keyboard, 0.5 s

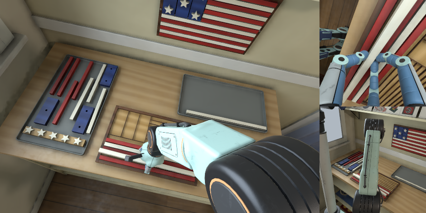R 34 756 147, -11 99 -7, 21 10 97, 14, tips 0 -18 147, 10 10 144, -9 9 144. Base. Camera 1647, 9 88 46, 99 -10 0

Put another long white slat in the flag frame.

> f5 x14 thumb 0 -2 1 index 3 1 0 middle -3 1 1
